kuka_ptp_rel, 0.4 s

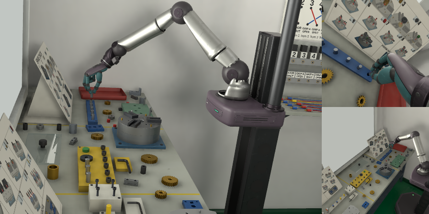R joints 37 52 3 74 41 30 -68, 629 -314 72, 0 0 -100, 100 0 0, 2, tips 15 39 124, 23 56 126, 6 56 125, -10 43 56, -22 42 51. Torso joints 705. Base. Camera 830 1627 631, -26 -92 -30, -97 23 11

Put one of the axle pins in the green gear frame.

PTP_REL {A1 -0.62, A2 -9.92, A3 0.90, A4 13.26, A5 3.11, A6 -3.46, A7 -2.63}
GRIP(0.0)
